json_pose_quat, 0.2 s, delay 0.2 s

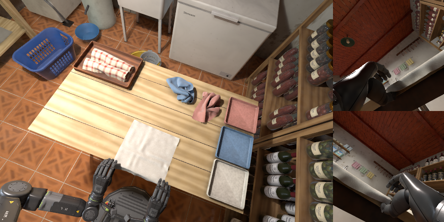R 372 -106 7, 95 -1 -31, 31 0 95, 46, tips 15 16 124, 21 77 125, 4 77 125, -12 78 122, -28 80 110. L 375 138 7, 95 1 -31, -31 0 -95, 40, tips 16 -19 124, 21 -74 125, 4 -74 125, -12 -75 122, -27 -77 110. Base. Camera 385 -48 858, 39 5 -92, 34 -93 9
{"right": {"position": [0.372, -0.106, 0.007], "rotation": [0.415, 0.575, 0.571, 0.414], "gripper": 0.046, "thumb": [0.015, 0.016, 0.124], "index": [0.021, 0.077, 0.125], "middle": [0.004, 0.077, 0.125], "ring": [-0.012, 0.078, 0.122], "little": [-0.028, 0.080, 0.110]}, "left": {"position": [0.375, 0.138, 0.007], "rotation": [0.417, -0.572, 0.572, -0.413], "gripper": 0.040, "thumb": [0.016, -0.019, 0.124], "index": [0.021, -0.074, 0.125], "middle": [0.004, -0.074, 0.125], "ring": [-0.012, -0.075, 0.122], "little": [-0.027, -0.077, 0.110]}, "base": [0.000, 0.000, 0.000]}

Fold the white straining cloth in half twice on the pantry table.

{"right": {"position": [0.367, -0.106, 0.015], "rotation": [0.415, 0.575, 0.571, 0.413], "thumb": [0.015, 0.017, 0.124]}, "left": {"position": [0.374, 0.138, 0.015], "rotation": [0.418, -0.572, 0.572, -0.413], "gripper": 0.039, "thumb": [0.015, -0.020, 0.124], "little": [-0.027, -0.077, 0.109]}}
